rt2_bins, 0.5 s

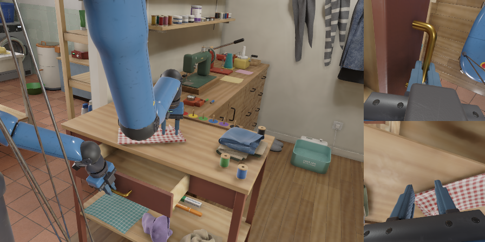R 557 -84 927, 17 6 -98, -46 89 -3, 40. L 334 38 735, 39 -1 -92, -92 -1 -39, 12. Base. Camera -302 -546 1419, 82 40 -42, 46 -88 7

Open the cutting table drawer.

0 128 128 128 128 128 128 147 122 128 128 128 130 128 254 128 128 128
